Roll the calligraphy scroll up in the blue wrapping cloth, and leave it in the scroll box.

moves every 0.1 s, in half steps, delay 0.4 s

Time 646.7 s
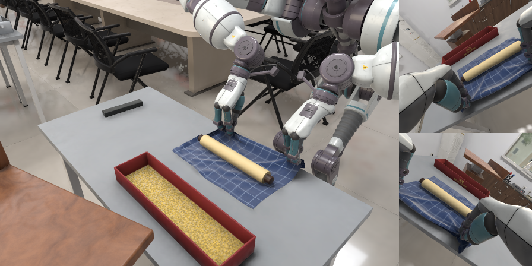C534 R524636465500600499430499429000t523549654i533564655m506559654e487540578 L566634422500600500573500568000t519451654i529437655m505440654e691558397

R484474488502502497500e506480499 L479470484501500498500
R481476485504502498500 L478472483502500497500
R478478483504502498500 L476474482504500495500
R476482482504502495500 L476478479
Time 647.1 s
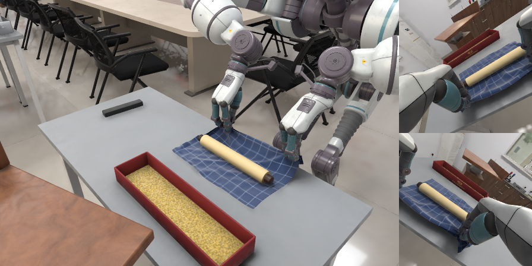C534 R522631463501600500430501429000t523549654i533564655m506559654e488538578 L563629420501600501573499568000t519451654i529437655m505440654e690557397

R473484482504502495500 L473480477502500497500e478494499
R473484482504502495500 L471482475505502496500
R473486479504502495500e504492491 L468486473506502495500
R473490479504502495500e505494486 L465488473504502495500
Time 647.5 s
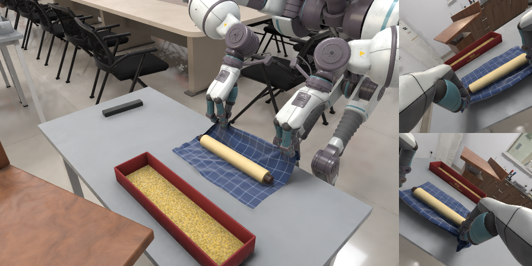C534 R517626459504600503429505430000t523549654i533564655m506559654e489535578 L557622416503600503573496568000t519451654i529437655m505440654e685552397

R473496479505502496500e502500487 L467496475504502495500
R472500481504502495500e501504486 L467502475504502495500
R475506481504502495500 L467510475504502495500
R476510482504504495500 L467514475502502497500
